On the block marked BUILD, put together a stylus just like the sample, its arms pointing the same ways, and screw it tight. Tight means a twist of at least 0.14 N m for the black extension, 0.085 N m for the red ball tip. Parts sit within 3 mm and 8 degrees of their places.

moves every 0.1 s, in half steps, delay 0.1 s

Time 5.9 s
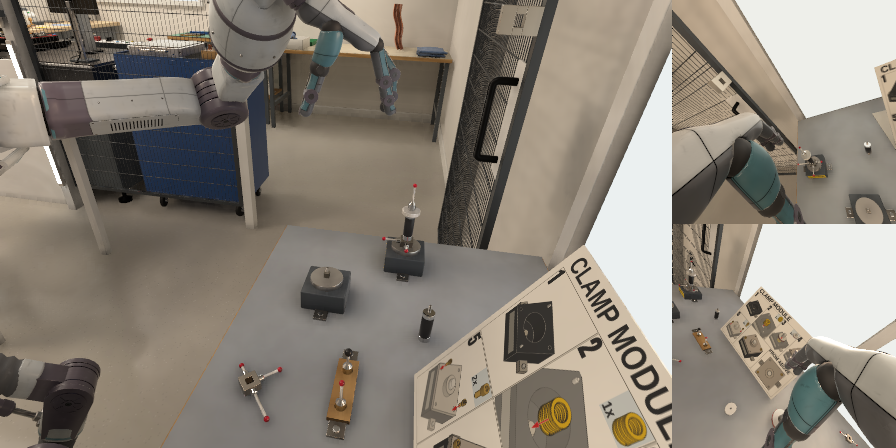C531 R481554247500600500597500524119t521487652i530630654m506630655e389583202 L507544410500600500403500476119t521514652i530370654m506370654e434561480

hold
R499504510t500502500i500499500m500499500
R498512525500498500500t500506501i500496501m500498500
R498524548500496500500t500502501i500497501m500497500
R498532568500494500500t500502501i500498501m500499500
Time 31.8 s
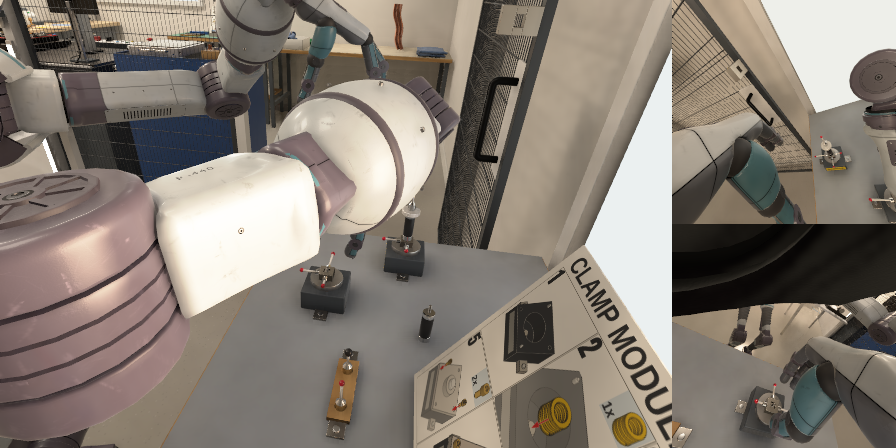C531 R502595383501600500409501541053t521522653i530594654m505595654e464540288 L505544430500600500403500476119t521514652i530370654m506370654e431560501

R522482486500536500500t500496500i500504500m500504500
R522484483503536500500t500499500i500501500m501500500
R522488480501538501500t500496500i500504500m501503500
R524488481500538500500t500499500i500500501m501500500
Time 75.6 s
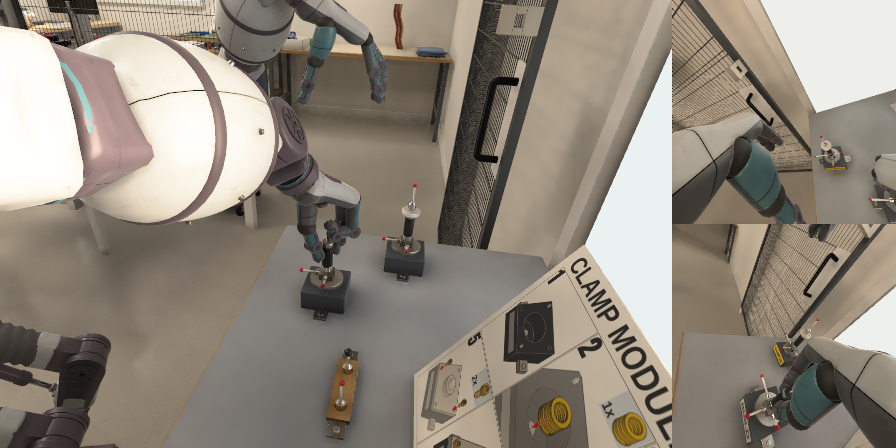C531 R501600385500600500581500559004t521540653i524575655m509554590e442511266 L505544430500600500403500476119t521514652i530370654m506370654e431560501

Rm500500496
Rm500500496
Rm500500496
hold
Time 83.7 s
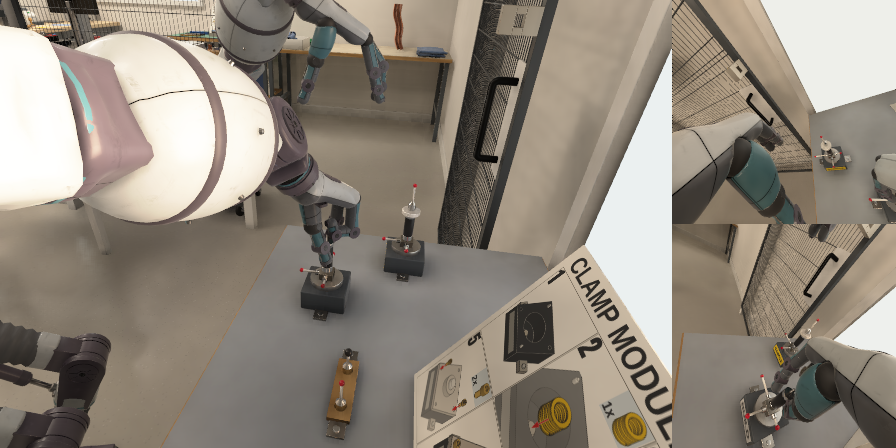C531 R500600385500600500581500559000t506545653i539569655m509556588e442511266 L505544430500600500403500476119t521514652i530370654m506370654e431560501

Rt510506500i496493498
R500500500i496495498
Rt510505499i496495498
Rt510505498i495495497
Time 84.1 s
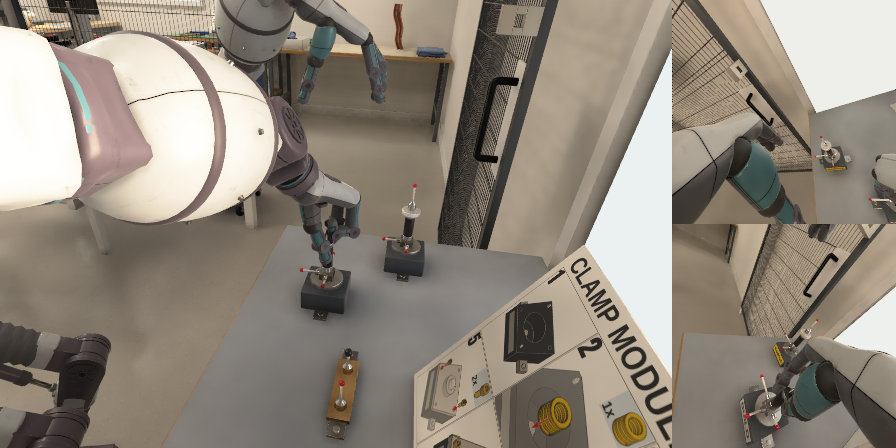C531 R500600385500600500581500559000t510546654i535569655m509556588e442511265 L505544430500600500403500476119t521514652i530370654m506370654e431560501

Rt511506498i494494497
Rt512507498i494494497
Rt512508497i494493497
Rt511509497i495492497
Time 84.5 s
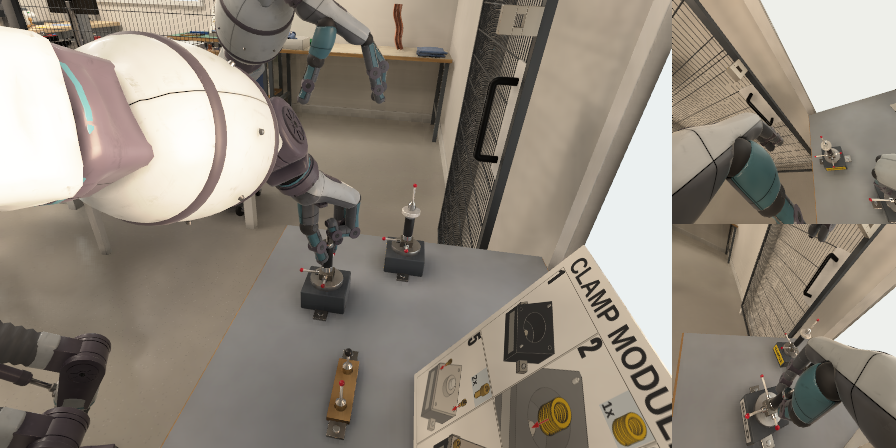C531 R501600385500600500581500559002t515542654i529573655m509556588e442511265 L505544430500600500403500476119t521514652i530370654m506370654e431560501

Rt509510497
Rt504499500i498501500
Rt502496500i499504500
Rt501495500i499505500
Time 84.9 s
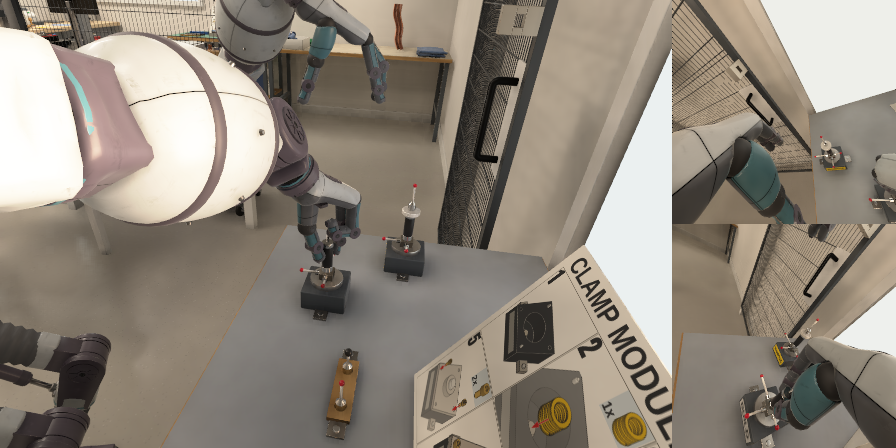C531 R501600385500600500581500559005t521540654i524575655m509556588e442511265 L505544430500600500403500476119t521514652i530370654m506370654e431560501

Rt497497500i503503500
Rt490501500i509499500
Rt485506500i514494500
Rt486509500i513492500
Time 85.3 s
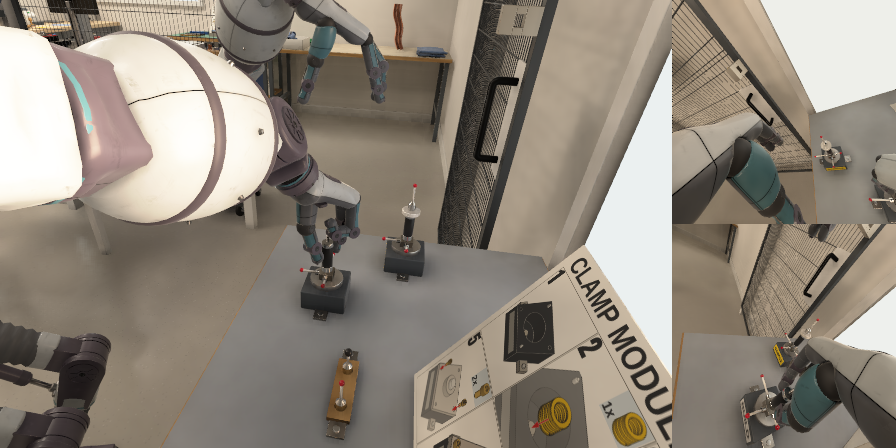C531 R500600385500600500581500559010t516537654i530578655m509556588e442511265 L505544430500600500403500476119t521514652i530370654m506370654e431560501

Rt493509499i507492499
Rt502509499i499491498
Rt508510499i494489498
Rt509509499i494490498
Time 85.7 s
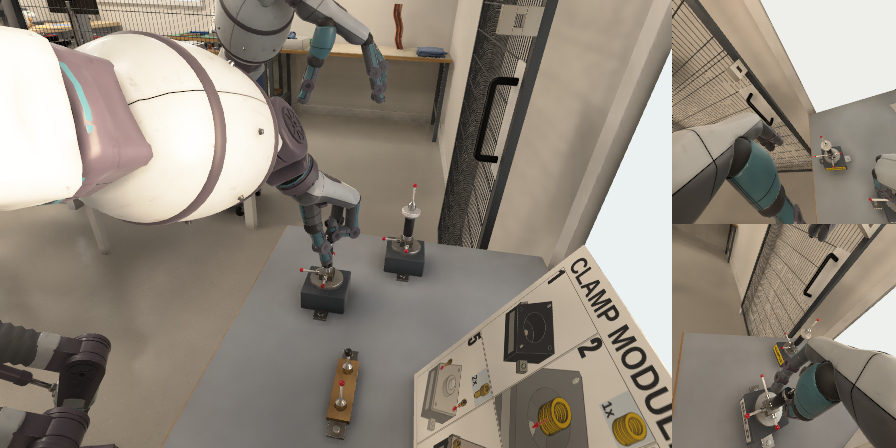C531 R500600385500600500581500559000t506546653i539569655m509556588e442511265 L505544430500600500403500476119t521514652i530370654m506370654e431560501

Rt509505499i496494498
Rt509505499i496495497
Rt511505499i496495497
Rt511506498i495495497
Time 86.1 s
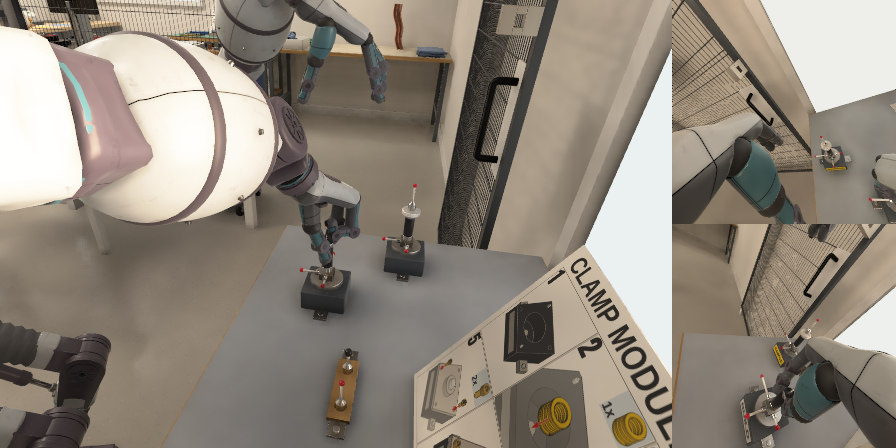C531 R500600385500600500581500559000t509546653i535568655m509556588e442511265 L505544430500600500403500476119t521514652i530370654m506370654e431560501

Rt511506498i494494497
Rt511507497i494493497
Rt511508497i495492497
Rt510509497i497491497
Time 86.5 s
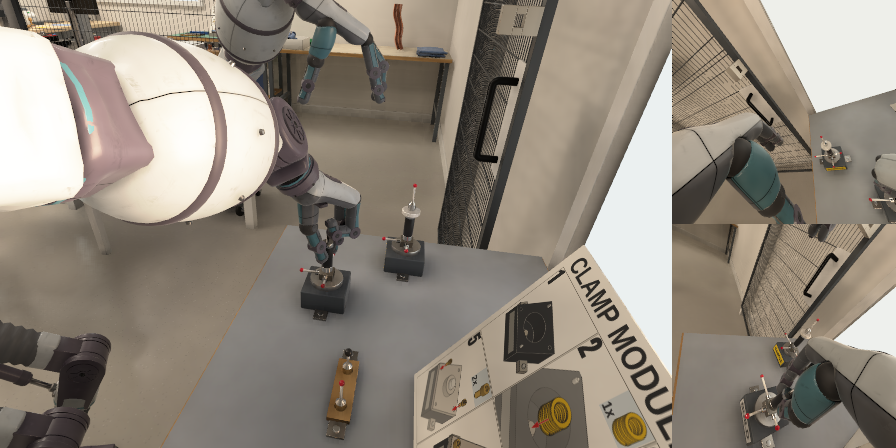C531 R501600385500600500581500559002t517542653i528573655m509556588e442511265 L505544430500600500403500476119t521514652i530370654m506370654e431560501

hold
Rt503497500i498503500
Rt502495500i499505500
Rt499495500i500504500
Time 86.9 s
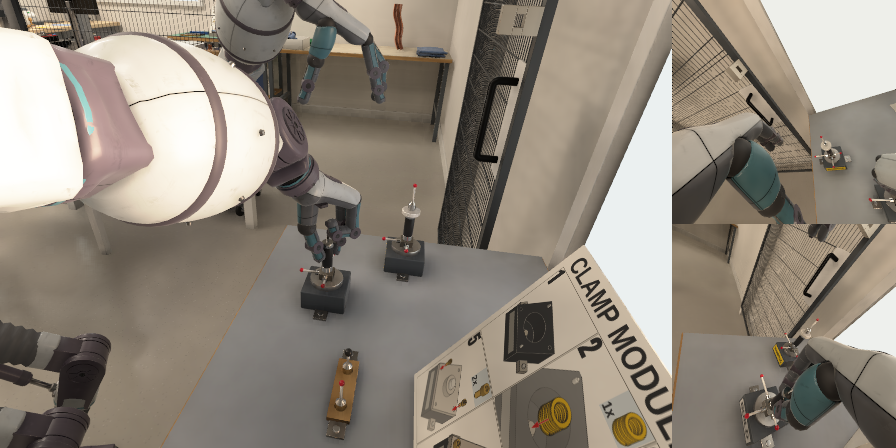C531 R501600385500600500581500559006t522539653i524576655m509556588e442511265 L505544430500600500403500476119t521514652i530370654m506370654e431560501

Rt493498500i506501500
Rt487503500i512497500
Rt485508500i514493500
Rt490509500i510492500
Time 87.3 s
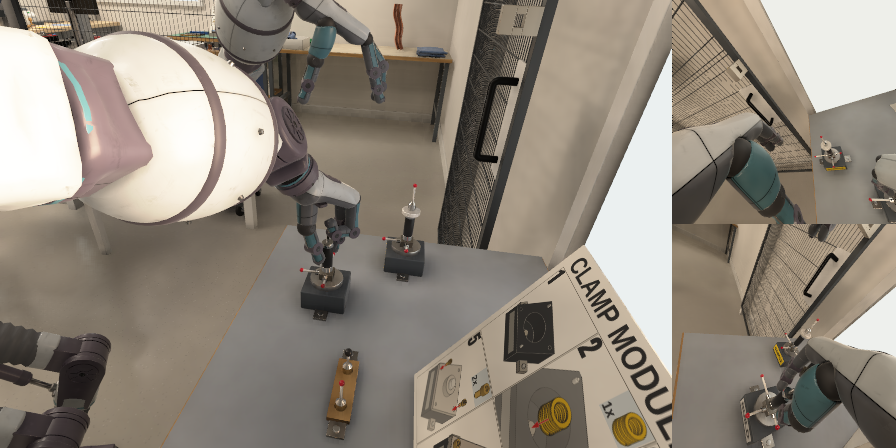C531 R500600385500600500581500559008t513538653i533577655m509556588e442511265 L505544430500600500403500476119t521514652i530370654m506370654e431560501

Rt498509500i502491499
Rt506510499i496490498
Rt509510499i494489497
Rt509505499i496494498
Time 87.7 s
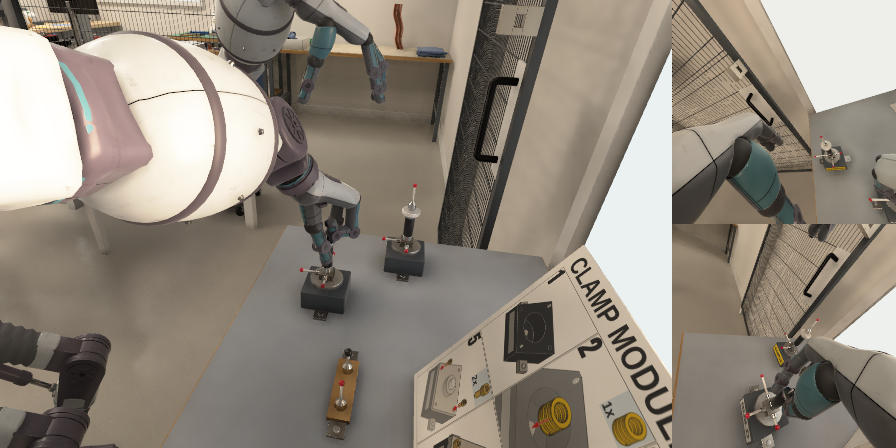C531 R500600385500600500581500559000t508547653i537567655m509556588e442511265 L505544430500600500403500476119t521514652i530370654m506370654e431560501

Ri496495498
Rt509505499i495495497
Rt510505498i495495497
Rt511505498i495495497
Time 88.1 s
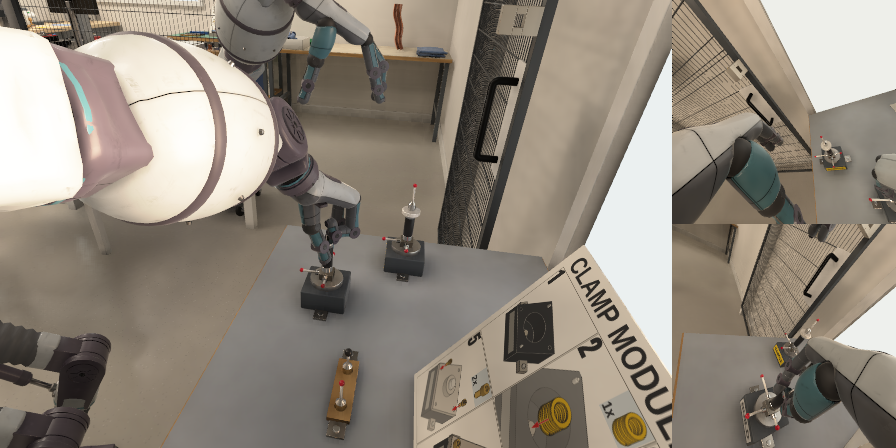C531 R500600385500600500581500559000t511545653i534569655m509556588e442511265 L505544430500600500403500476119t521514652i530370654m506370654e431560501

Rt511506498i494494497
Rt511507497i494493497
Rt510509497
Rt508510497
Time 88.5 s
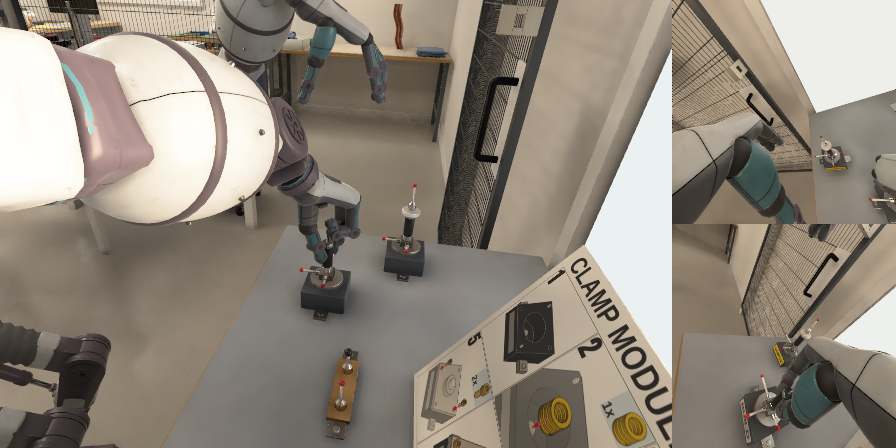C531 R501600385500600500581500559003t519541653i526574655m509556588e442511265 L505544430500600500403500476119t521514652i530370654m506370654e431560501

Rt503498500i498501500
Rt502495500i499504500
Rt501495500i499505500
Rt496497500i504503500
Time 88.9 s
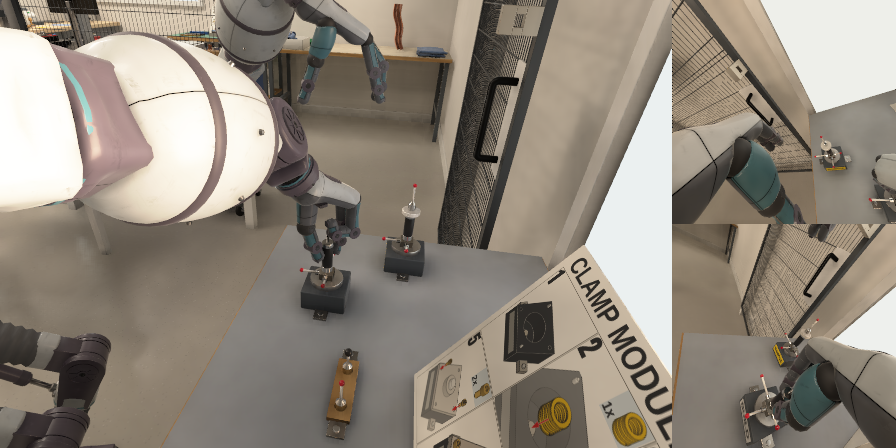C531 R500600385500600500581500559008t523538653i524577655m509556588e442511265 L505544430500600500403500476119t521514652i530370654m506370654e431560501

Rt488501500i510499500
Rt484506500i514494500
Rt486509500i512492500
Rt495509499i505491499
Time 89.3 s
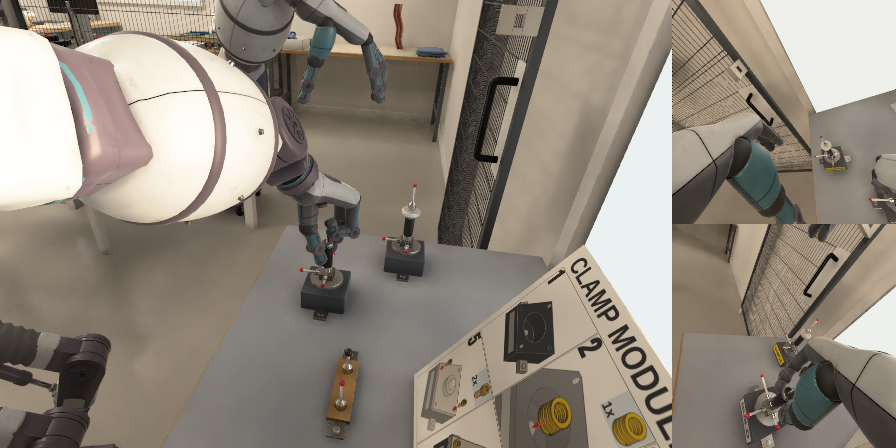C531 R500600385500600500581500559006t509539653i536575655m509556588e442511265 L505544430500600500403500476119t521514652i530370654m506370654e431560501

Rt504510499i498490498
Rt509510499i494489497
Rt510506500i495493498
hold
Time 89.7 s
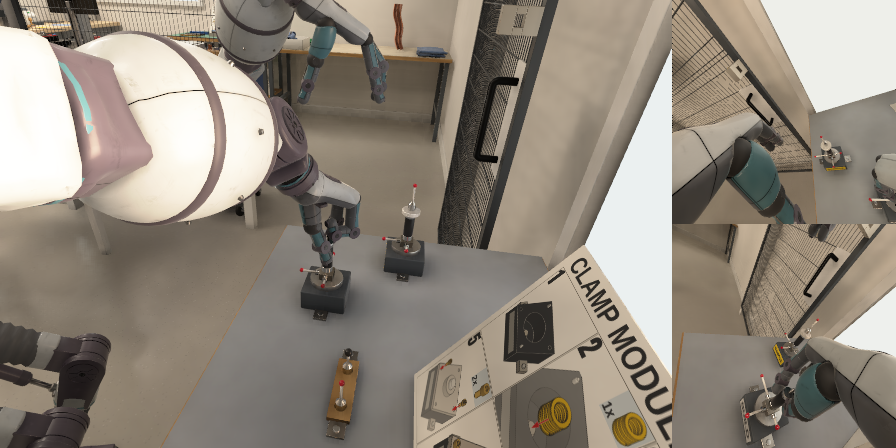C531 R500600385500600500581500559000t508547653i537567655m509556588e442511265 L505544430500600500403500476119t521514652i530370654m506370654e431560501

Rt510505499i496495498
R500502500t510505499i495495498
Rt511505498i494495497
Rt512506498i494494497
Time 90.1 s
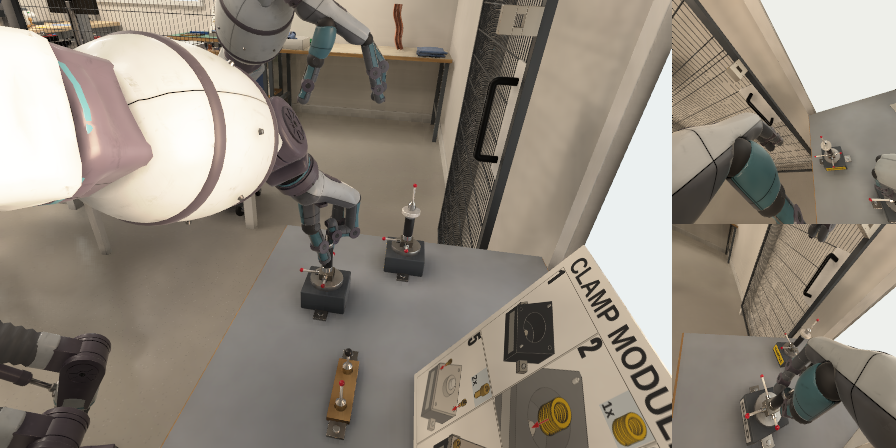C531 R500600385500600500581500559000t511544653i533570655m509556588e442511265 L505544430500600500403500476119t521514652i530370654m506370654e431560501

Rt512507497i494493497
Rt511509497i495492497
Rt509510497
Rt504499500i498501500
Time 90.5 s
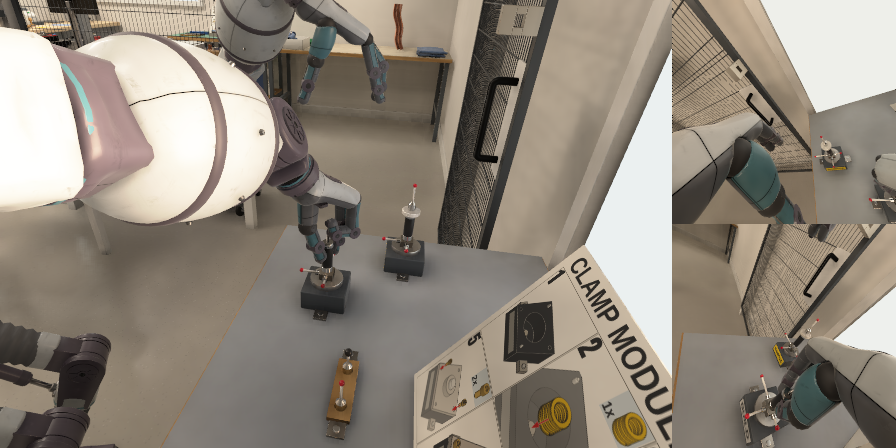C531 R501600385500600500581500559004t519541653i525574655m509556588e442511265 L505544430500600500403500476119t521514652i530370654m506370654e431560501

Rt503497500i499503500
Rt502495500i499505500
Rt499496500i502503500
Rt492499500i508500500
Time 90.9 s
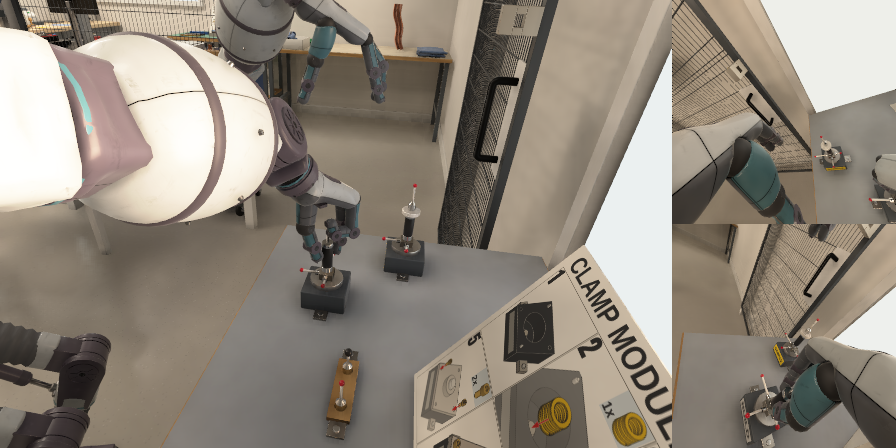C531 R500600385500600500581500559008t523538653i523578655m509556588e442511265 L505544430500600500403500476119t521514652i530370654m506370654e431560501

Rt486504500i513495500
Rt484508500i513492500
Rt491509499i508492499
Rt500510499i501492498
